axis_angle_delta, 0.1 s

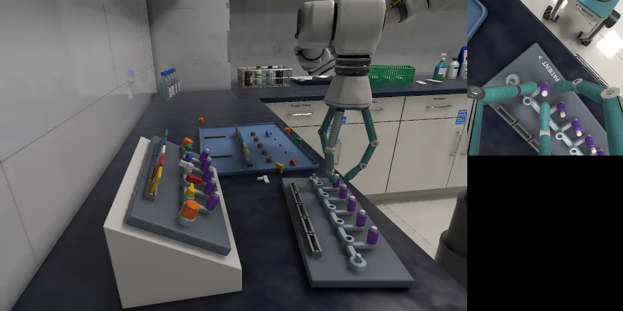R 454 -55 58, 0 0 -100, -4 100 0, 27, tips 0 -20 199, 17 10 199, -18 10 199. Base. Camera 827 387 326, -29 -88 -38, -95 32 -2

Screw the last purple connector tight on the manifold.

position: 0.0 -0.1 0.0; rotation: -0.01 0.01 1.00 34.2; gripper: 2.7; thumb: 0.0 0.0 0.0; index: 0.0 0.0 0.1; middle: -0.1 0.0 0.0
base: 0.0 0.0 0.0
